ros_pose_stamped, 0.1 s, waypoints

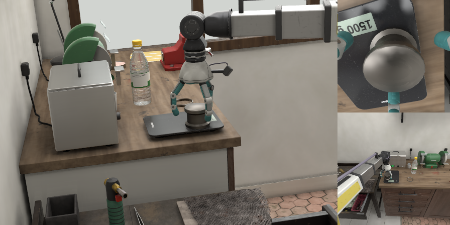R 633 272 61, 0 1 -100, 0 100 1, 106, tips 0 -61 146, 53 31 146, -53 31 147. Camera -225 1534 598, 57 -75 -33, -81 -59 -7
pose: {position: {x: 0.6335, y: 0.2723, z: 0.0614}, orientation: {x: 0.001, y: 1.000, z: 0.006, w: 0.001}}
gripper: {position: 0.1065}
thumb: {thumb_x: 0.0000, thumb_y: -0.0611, thumb_z: 0.1463}
index: {index_x: 0.0529, index_y: 0.0306, index_z: 0.1463}
middle: {middle_x: -0.0532, middle_y: 0.0309, middle_z: 0.1467}

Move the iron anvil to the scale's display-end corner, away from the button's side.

pose: {position: {x: 0.6334, y: 0.2722, z: 0.0968}, orientation: {x: 0.000, y: 1.000, z: 0.001, w: 0.001}}
gripper: {position: 0.1063}
thumb: {thumb_x: 0.0000, thumb_y: -0.0604, thumb_z: 0.1462}
index: {index_x: 0.0531, index_y: 0.0310, index_z: 0.1463}
middle: {middle_x: -0.0532, middle_y: 0.0312, middle_z: 0.1466}
